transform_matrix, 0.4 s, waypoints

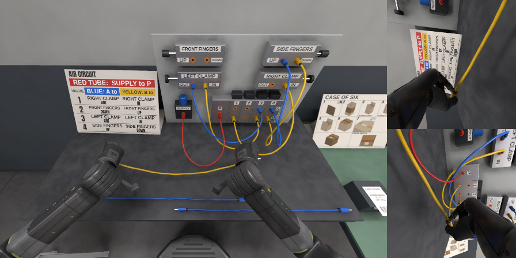R 384 -222 96, 22 -68 -70, 97 25 6, 2, tips 14 34 124, 16 58 125, 7 44 64, -10 41 57, -21 41 52. L 382 324 96, 22 68 -70, -97 25 -6, 2, tips 14 -34 124, 16 -58 126, 6 -44 65, -10 -41 58, -21 -41 52. Base. Head 0 48. Camera 69 1 619, 67 0 -74, 0 -100 0
right matrix: -0.137 0.965 0.222 0.384 0.692 0.254 -0.675 -0.222 -0.708 0.061 -0.703 0.096; gripper: 0.002; thumb: 0.014 0.034 0.124; index: 0.016 0.058 0.125; middle: 0.007 0.044 0.064; ring: -0.010 0.041 0.057; little: -0.021 0.041 0.052
left matrix: -0.135 -0.966 0.219 0.382 -0.694 0.250 0.675 0.324 -0.707 -0.061 -0.704 0.096; gripper: 0.002; thumb: 0.014 -0.034 0.124; index: 0.016 -0.058 0.126; middle: 0.006 -0.044 0.065; ring: -0.010 -0.041 0.058; little: -0.021 -0.041 0.052
base: 0.000 0.000 0.000
head: 0.000 0.838

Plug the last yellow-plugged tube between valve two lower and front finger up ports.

right matrix: -0.341 0.843 0.417 0.409 0.616 0.535 -0.578 -0.229 -0.710 0.060 -0.702 0.137; gripper: 0.000; thumb: 0.017 0.055 0.117; index: 0.020 0.038 0.117; middle: 0.007 0.045 0.063; little: -0.021 0.042 0.051
left matrix: -0.333 -0.850 0.408 0.407 -0.622 0.524 0.582 0.293 -0.708 -0.060 -0.703 0.137; gripper: 0.000; thumb: 0.016 -0.048 0.120; index: 0.018 -0.045 0.122; middle: 0.006 -0.045 0.063; ring: -0.011 -0.044 0.055; little: -0.021 -0.042 0.051
